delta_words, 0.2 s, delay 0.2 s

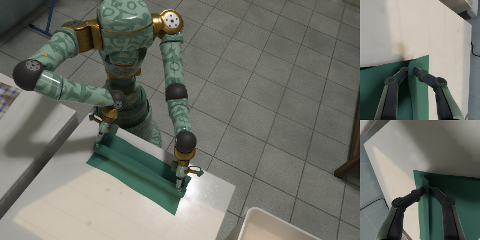R -139 931 477, -29 77 -57, 35 64 68, 0, tips 0 4 93, 0 9 96. L 138 932 333, 1 75 -67, -46 -59 -66, 0, tips 0 -7 92, 0 -9 96. Camera 974, 12 83 54, 99 -15 0

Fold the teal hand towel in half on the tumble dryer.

R left 5 down 12 near 9 tipaway 0 open 1t500524476i500463461 L left 4 down 11 near 10 tipaway 0t500480480i500536462
